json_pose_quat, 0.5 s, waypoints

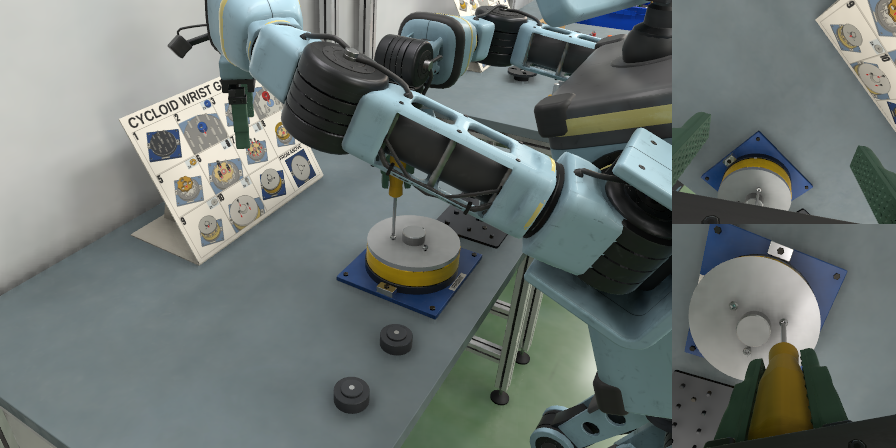R 421 38 191, 1 -1 -100, 84 54 0, 27. L 619 188 302, 0 0 -100, 60 -80 0, 110. Base. Camera 12 855 688, 46 -70 -54, -84 -54 0
{"right": {"position": [0.421, 0.038, 0.191], "rotation": [0.006, 0.477, 0.879, -0.002], "gripper": 0.027}, "left": {"position": [0.619, 0.188, 0.302], "rotation": [0.002, 0.949, 0.315, -0.001], "gripper": 0.110}, "base": [0.000, 0.000, 0.000]}

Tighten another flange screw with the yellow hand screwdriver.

{"right": {"position": [0.422, 0.038, 0.195], "rotation": [0.001, 0.240, 0.971, 0.001], "gripper": 0.000}, "left": {"position": [0.618, 0.188, 0.302]}}
